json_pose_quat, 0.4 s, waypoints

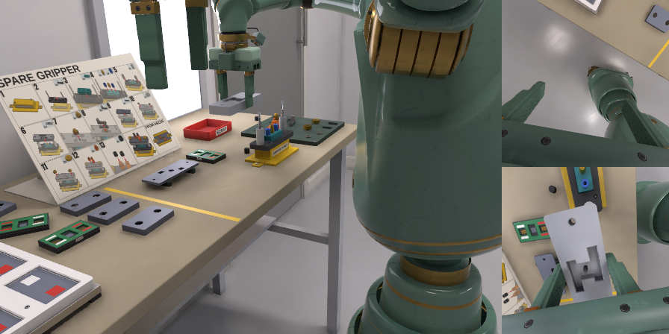R 438 -190 164, 1 1 -100, -97 23 0, 56. L 338 334 323, 0 0 -100, 0 -100 0, 110. Base. Camera 118 826 400, 26 -90 -35, -96 -26 -4
{"right": {"position": [0.438, -0.190, 0.164], "rotation": [0.004, -0.620, 0.785, 0.001], "gripper": 0.056}, "left": {"position": [0.338, 0.334, 0.323], "rotation": [0.001, 1.000, 0.000, 0.000], "gripper": 0.110}, "base": [0.000, 0.000, 0.000]}

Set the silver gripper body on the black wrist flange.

{"right": {"position": [0.388, -0.301, 0.174], "rotation": [0.001, -0.610, 0.793, -0.001], "gripper": 0.047}, "left": {"rotation": [0.000, 1.000, 0.000, 0.000]}}
